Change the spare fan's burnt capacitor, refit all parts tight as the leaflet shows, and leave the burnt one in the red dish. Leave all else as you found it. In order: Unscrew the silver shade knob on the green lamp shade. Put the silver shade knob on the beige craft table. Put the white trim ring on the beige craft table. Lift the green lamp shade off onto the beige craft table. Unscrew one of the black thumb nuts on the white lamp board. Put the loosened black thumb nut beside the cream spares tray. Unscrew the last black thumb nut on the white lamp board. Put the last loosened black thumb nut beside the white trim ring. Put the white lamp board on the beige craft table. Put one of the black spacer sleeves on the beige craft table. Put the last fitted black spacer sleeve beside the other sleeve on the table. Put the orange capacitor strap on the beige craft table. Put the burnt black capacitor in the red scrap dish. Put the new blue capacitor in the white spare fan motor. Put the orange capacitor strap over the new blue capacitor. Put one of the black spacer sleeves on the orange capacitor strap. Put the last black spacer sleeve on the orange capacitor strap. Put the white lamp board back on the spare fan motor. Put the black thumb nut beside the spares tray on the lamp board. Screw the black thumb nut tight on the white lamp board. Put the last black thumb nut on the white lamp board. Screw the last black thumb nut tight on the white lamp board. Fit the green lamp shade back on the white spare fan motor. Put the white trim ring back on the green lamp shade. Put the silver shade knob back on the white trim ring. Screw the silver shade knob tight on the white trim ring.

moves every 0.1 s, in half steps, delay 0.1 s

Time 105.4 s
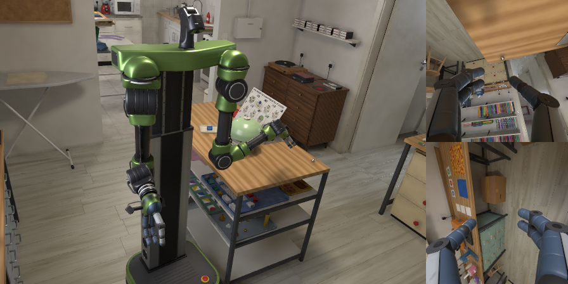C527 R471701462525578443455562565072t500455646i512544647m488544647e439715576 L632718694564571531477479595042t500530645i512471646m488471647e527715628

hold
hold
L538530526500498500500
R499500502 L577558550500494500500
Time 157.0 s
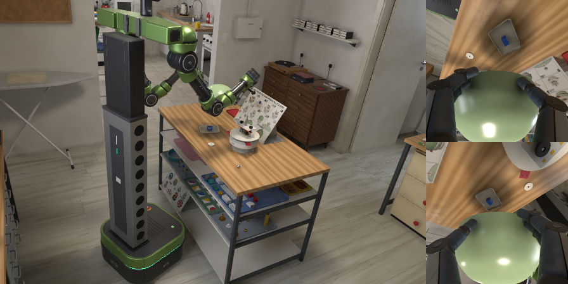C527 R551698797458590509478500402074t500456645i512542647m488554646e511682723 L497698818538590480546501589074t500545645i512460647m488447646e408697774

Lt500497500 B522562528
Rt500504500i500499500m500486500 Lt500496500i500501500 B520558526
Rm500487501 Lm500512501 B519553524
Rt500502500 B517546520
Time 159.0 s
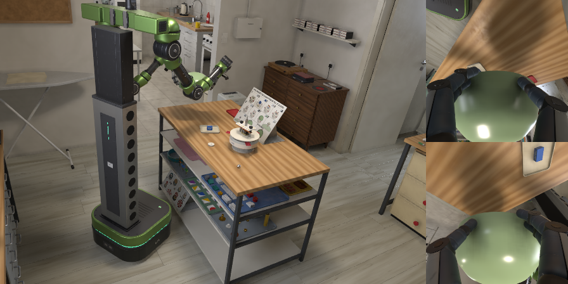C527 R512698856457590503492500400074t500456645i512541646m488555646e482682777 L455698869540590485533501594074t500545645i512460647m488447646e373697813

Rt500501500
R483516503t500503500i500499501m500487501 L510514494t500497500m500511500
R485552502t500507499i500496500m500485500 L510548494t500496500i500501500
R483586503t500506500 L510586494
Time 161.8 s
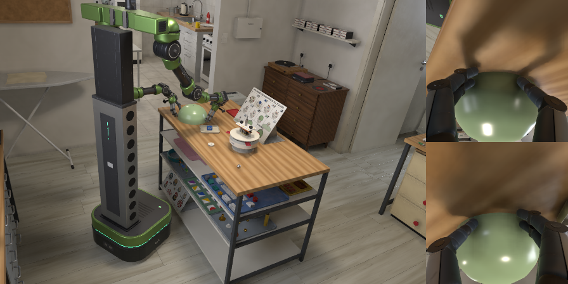C527 R512762857456590503492500400066t500459645i512541647m488544647e481683776 L453762871541590485533500594068t500543646i512460647m488455646e361701803

R522462494t500494500i500505500 L433412571502498515500t500504500m500499500
R527460491502504496500i500504500 L422404601504496523500i500496500
R537464483506508490500 L417402624504496530500
R548464475510514481500i500501500 L415402632505496532500
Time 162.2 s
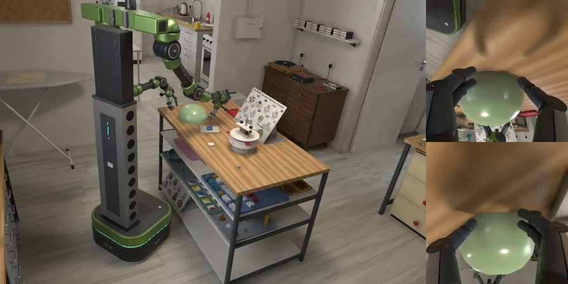C527 R516757856456590504491500400071t500456645i512543647m488544647e483683776 L443750880536592487532501595071t500544646i512456647m488456646e361701805

R555458464513520474500 L414400635506496534500
R557446451517524469500 L413398633506496534500
R557430439519528466500 L411396634506496534500
R551414429520530463500 L417404624504496530500
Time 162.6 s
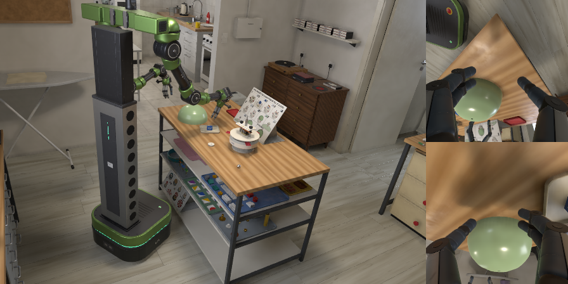C527 R525751852468594513482508402072t500455645i512544647m488544647e478689767 L430735901520597490530504595072t500545646i512456647m488456646e367697818

R547398417522532462500 L431420604503496526500
R537384407523532459500 L446438579503496521500
R526370397523534459500 L459450561503496517500
R512360389524534461500 L469460546503498512500
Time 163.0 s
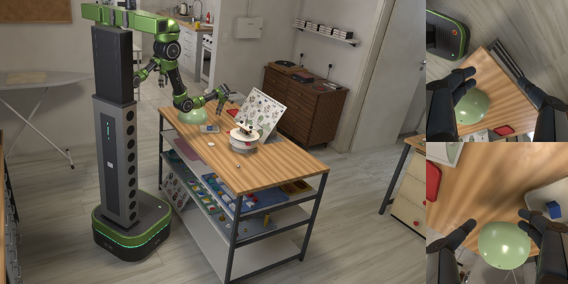C527 R534737841491596528469524408072t500455645i512544647m488544647e467697753 L418722919506600492527506596072t500545646i512456647m488456646e371691833

R500350384524534461500 L476470535503498510500
R490344383525532463500 L483478523501500506500
R480342385523530464500 L488486516
R469348391522528466500 L493492508
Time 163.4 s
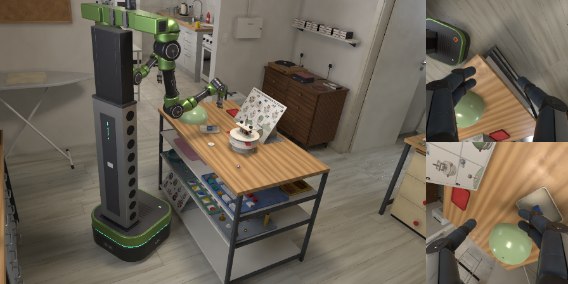C527 R536714824518590539460543419072t500455645i512544647m488544647e453702740 L414717926500600493525507596072t500545646i512456647m488456646e373687838

R462358397521526469500 L496496505501500502500
R464384417518520476500
R475426445512514484500
R487462473
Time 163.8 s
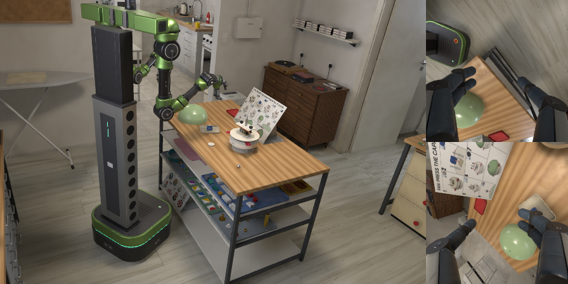C527 R531692808539580545458559431072t500455645i512544647m488544647e440702731 L413716927499600493526507596072t500545646i512456647m488456646e373686840

hold
hold
hold
hold
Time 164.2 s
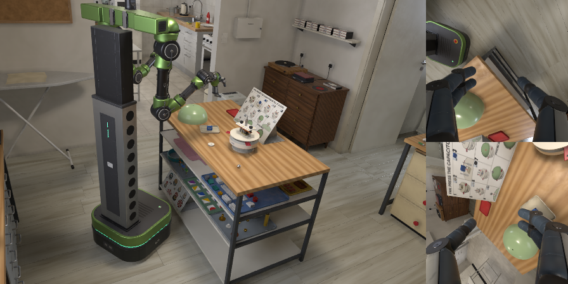C527 R530687805543578546458562433072t500455645i512544647m488544647e437702730 L413716927498600493526507596072t500545646i512456647m488456646e373686840

hold
hold
R500500496 L500498496
hold
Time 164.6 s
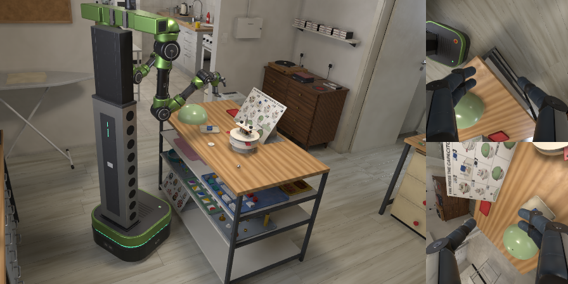C527 R530687804543578546458562433072t500455645i512544647m488544647e437702730 L413716927498600493526507596072t500545646i512456647m488456646e373686840

hold
L501498497
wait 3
B500500499
B500500494
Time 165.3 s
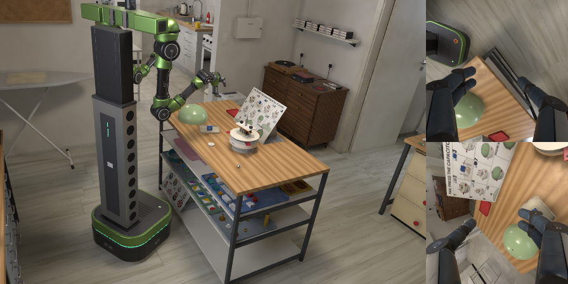C527 R530687804543578546458562433072t500455645i512544647m488544647e437702730 L413716927498600493526507596072t500545646i512456647m488456646e373686840

B500500486
B500500477
B500500469
B500500462
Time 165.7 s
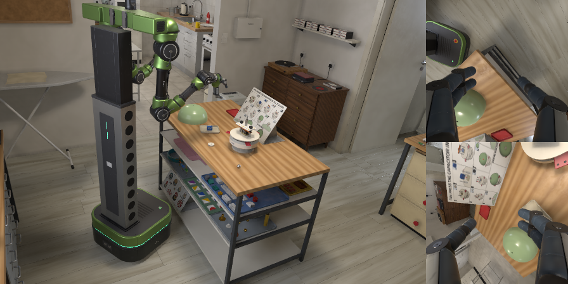C527 R532687797545578544455562435072t500455645i512544647m488544647e436702728 L422716925498600493530507595072t500545646i512456647m488456646e377686840

B500500455
B500500448
B499500441
B499500436
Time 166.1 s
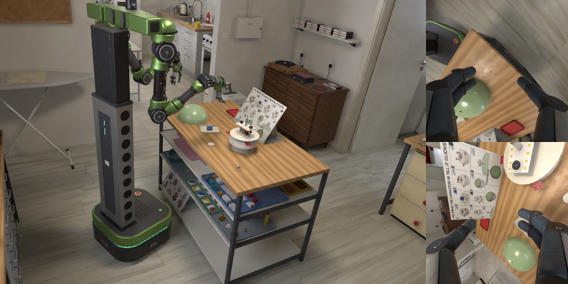C527 R538687776551578537447562442072t500455645i512544647m488544647e433702721 L447716918497600494543507590072t500545646i512456647m488456646e389686840

B500500431
B500500426
B500499422
B499499420
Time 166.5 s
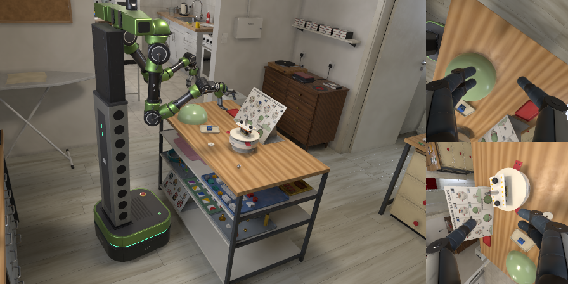C527 R541687743557578525436562455072t500455645i512544647m488544647e427702712 L482716902496600494561507579072t500545646i512456647m488456646e408686838

B499500418
B499500416
B500500415
R498498499 B500500415
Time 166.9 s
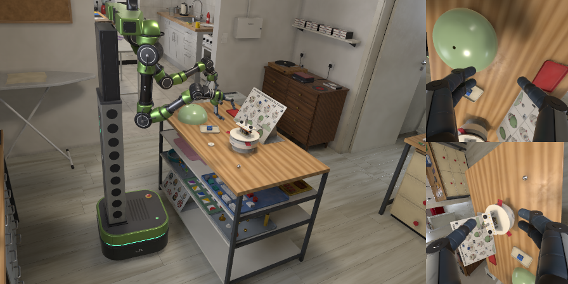C527 R535687705562578511427562472072t500455645i512544647m488544647e418702703 L517716873495600496579507561072t500545646i512456647m488456646e429686829

B500500416
B500500418
B499500421
B499500424
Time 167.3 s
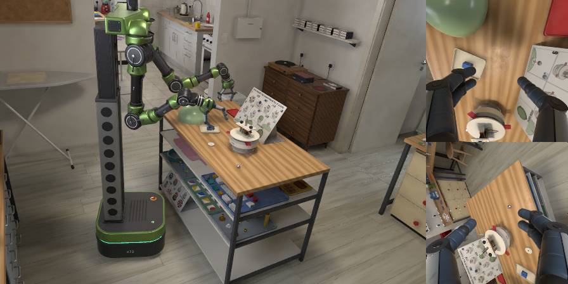C527 R521687670562578495422562491072t500455645i512544647m488544647e406702696 L544716837494600497591507540072t500545646i512456647m488456646e449686816

B500500427
B500500432
B500500438
B500500444
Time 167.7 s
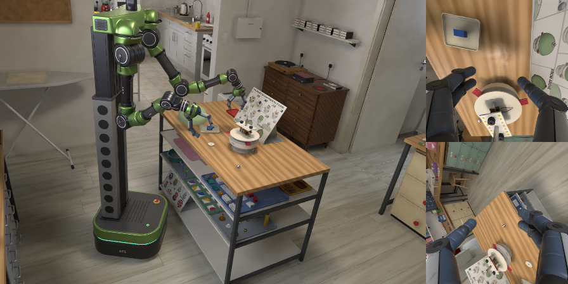C527 R502687643560578482422562507072t500455645i512544647m488544647e395702693 L559716802493600499598507520072t500545646i512456647m488456646e462686801

B500500450
B499500457
B500500464
B500500472
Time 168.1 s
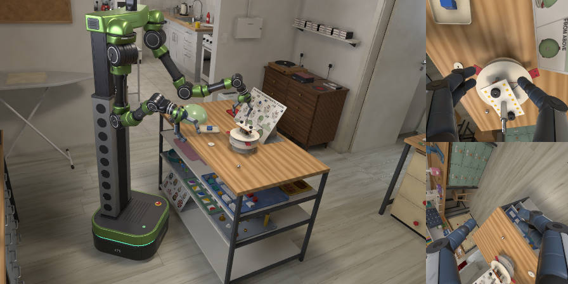C527 R486687628557578474424562518072t500455645i512544647m488544647e387702692 L566716777493600500600507506072t500545646i512456647m488456646e470686789

B500500480
B500500488
hold
hold
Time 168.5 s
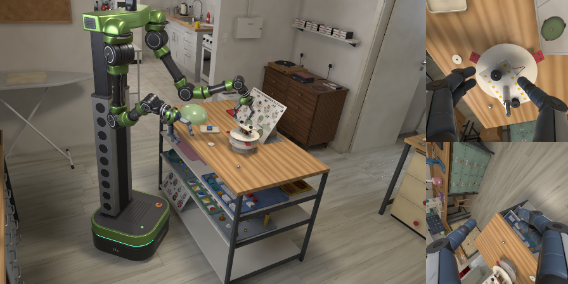C527 R480687622555578471425562523072t500455645i512544647m488544647e383702692 L567716767493600500600507501072t500545646i512456647m488456646e472686783

hold
hold
hold
L497508497t500498500i500501500m500502500
L497520495t500490500i500510500m500510500
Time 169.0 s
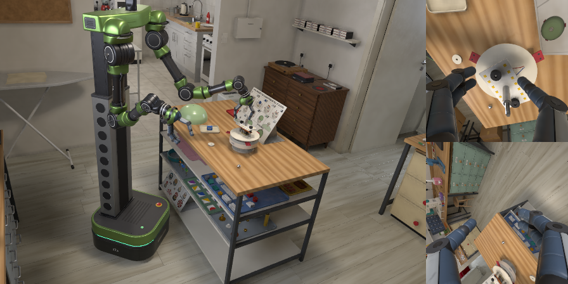C527 R480687623555578471425562522072t500455645i512544647m488544647e383702692 L567716767493600500600507501072t500545646i512456647m488456646e472686783

L497526495t500488500i500512500m500512500
L495526497t500488500i500512500m500512500
L496520499
L496516499t500491498i500507499m500507499
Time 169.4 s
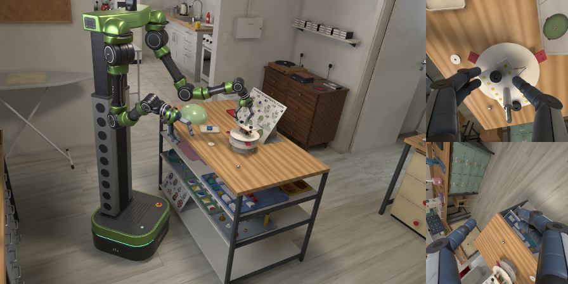C527 R480687623555578471425562522072t500455645i512544647m488544647e383702692 L567720767493600500600507501050t500534646i512466647m488467646e471687783

L498510501t500497500i500503500m500503500
L498506501t500492498i500506499m500506499
Lt500481494i500515496m500515496
Lt500497500i500503500m500502500
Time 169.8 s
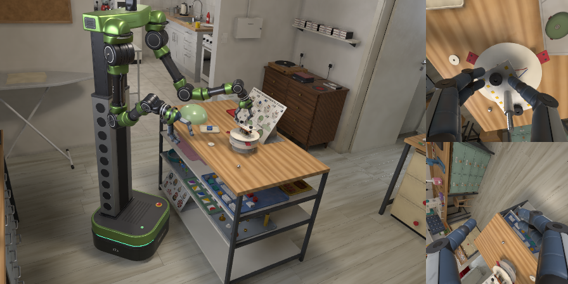C527 R480687623555578471425562522072t500455645i512544647m488544647e383702692 L567722767493600500600507501037t500527645i512472646m488473646e471687783

Lt500506502i500498501
Lt500512504
Lt500506502m500497501
hold
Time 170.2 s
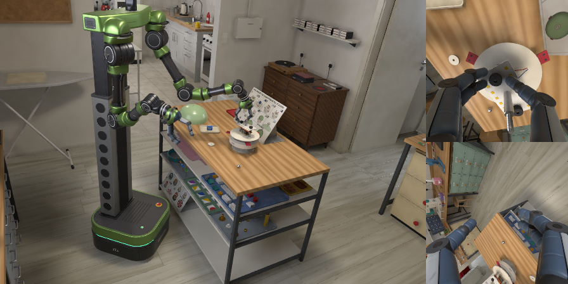C527 R480687623555578471425562522072t500455645i512544647m488544647e383702692 L567722767493600500600507501032t500525645i512476646m488476646e471687783

hold
hold
hold
L499498498
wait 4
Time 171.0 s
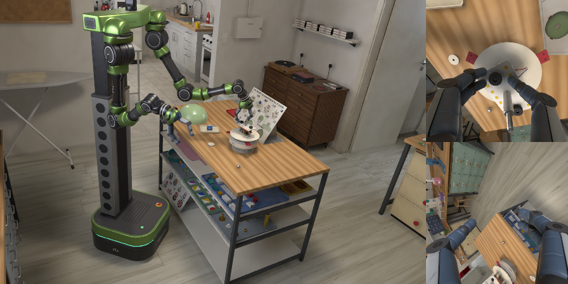C527 R480687623555578471425562522072t500455645i512544647m488544647e383702692 L567722766493600500600507501035t500527646i512475646m488475646e471687783

L499500502500498500500t500491499i500508500m500508500
Lt500496499i500502500m500502500
L499500504500496500500t500485495i500511497m500511497
Lt500496500i500505500m500504500
L499498502500496500500
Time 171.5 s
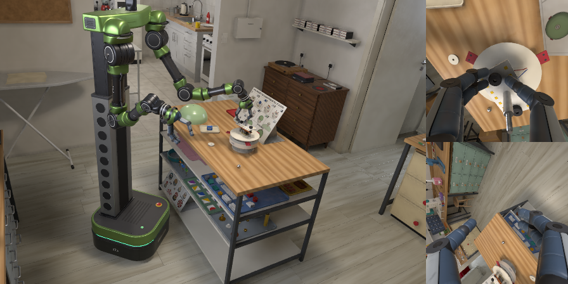C527 R480687623555578471425562522072t500455645i512544647m488544647e383702692 L567722767493600500600507502023t500520644i512480646m488480646e471687783

L498498501500490500500t500505502i500502501m500498501
L498498501500460500500t500496499i500503499m500505499
L499500502500426500500t500483493i500512495m500514495
L499500502500398500500t500472485i500520490m500523490
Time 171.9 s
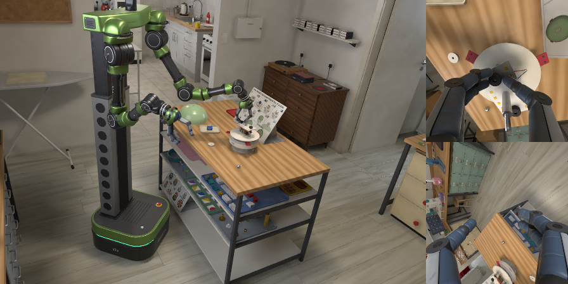C527 R480687623555578471425562522072t500455645i512544647m488544647e383702692 L567722767493600499599507509019t500519645i512484646m488480647e471687783

L499498502502384499500t500474485i500520491m500524489
L498496501502380499500t500476487m500525490
L498496501502378499500t500478489i500517493
L500496500502376499500m500524490
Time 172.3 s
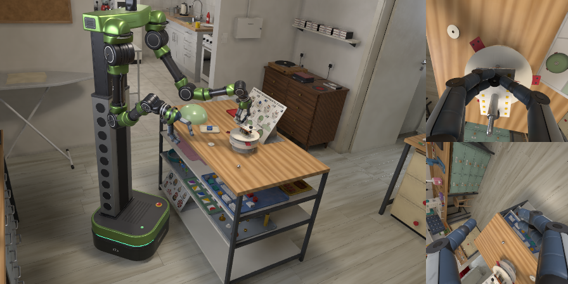C527 R480687623555578471425562522072t500455645i512544647m488544647e383702692 L567723767494600495579508561010t500513642i512488644m488482646e474685780

L500496500502382499500t500479489
L502496501504414499500t500479490i500516493m500523490
L504496501504450499500t500480490
Li500515494m500522491
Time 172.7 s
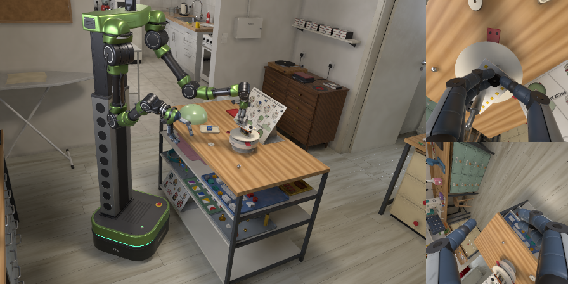C527 R480687623556578471425562522072t500455645i512544647m488544647e383702692 L566722767497600493528508596011t500513643i512488645m488482646e480680777

Lt500481491
Lm500521491
hold
Lt500485494i500511496m500516494
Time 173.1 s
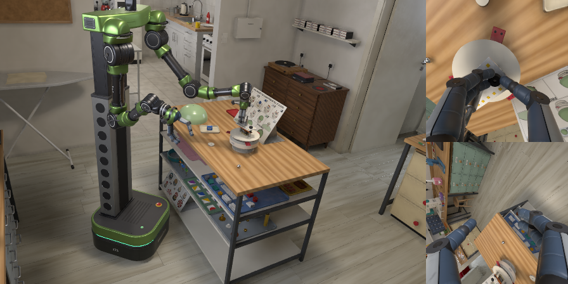C527 R480687623556578471425562522072t500455645i512544647m488544647e383702692 L566722767498600494519507598011t500513643i512488645m488482646e481679776

L504496499499502498500t500495498i500504499m500506499
L504498499499512498500t500501500i500499500m500499500
L506498498498550499500t500502500i500498500m500498500
L506498498498594501500t500502500i500497500m500497500
L504498499498628501500
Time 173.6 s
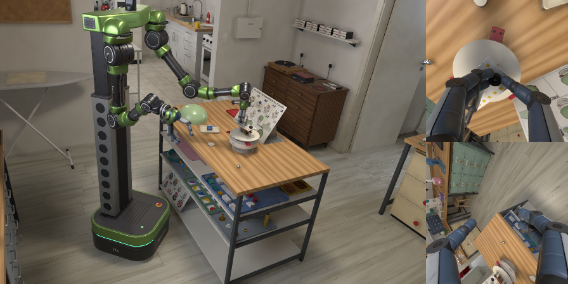C527 R480687623556578471425562522072t500455645i512544647m488544647e383702692 L566722767498600494526507596015t500516644i512486645m488481646e480679776

L502498499500646500500m500499500
L500498500499652498500t500500499
L500496500499648496500i500501499m500501500
L500496500499614496500
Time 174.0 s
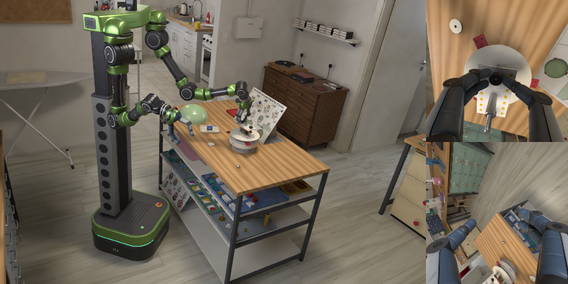C527 R480687623555578471425562522072t500455645i512544647m488544647e383702692 L567722767492600496584509554019t500518644i512483646m488479646e474685780

L501496502499576496500t500499499
L501498502499542496500
L499498502499522498500
L498500501t500499500
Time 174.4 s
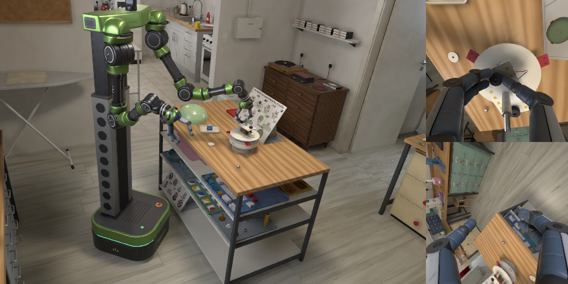C527 R480687623555578471425562522072t500455645i512544647m488544647e383702692 L567722767492600500600508506018t500517643i512484645m488480646e472687782

hold
Lt500500501
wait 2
L496498499500498500500t500500502i500501502m500504500
L495498497
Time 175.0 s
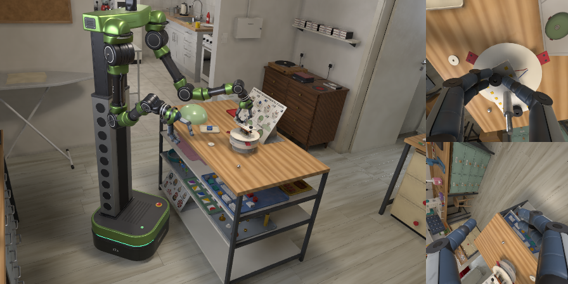C527 R480687623555578471425562522072t500455645i512544647m488544647e383702692 L567722767493600500600507501018t500517643i512484645m488480646e471687783

L495498497500496500500t500499501i500502501m500505500
Lt500496499i500503499m500504499
L498498499500496500500t500485494i500510496m500511496
L498498501500488500500t500477489i500516493m500517493
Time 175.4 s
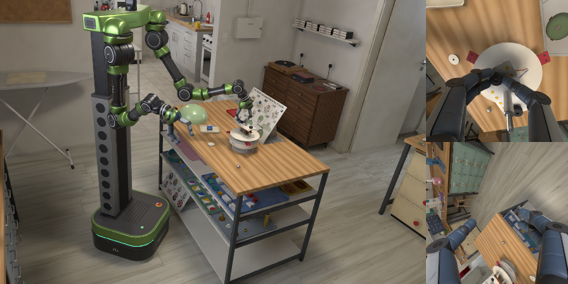C527 R480687623555578471425562522072t500455645i512544647m488544647e383702692 L567722766493600500600507503016t500518645i512485646m488483647e471687783

L498498501500448500500t500480490i500514494m500515494
L496498501500400500500t500479490i500516493m500517493
L494498502500364500500t500481491i500515494m500516494
L494498502499346498500
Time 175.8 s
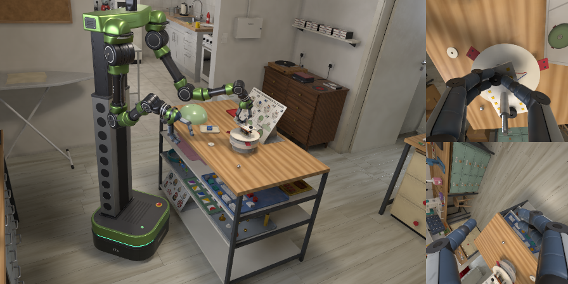C527 R480687623555578471425562522072t500455645i512544647m488544647e383702692 L567722766492600498597508524012t500515644i512487645m488484646e472686781

L496498501501338498500i500514495m500515494
L496496501504344499500t500482492i500513495
L498496501504384499500m500514495
hold
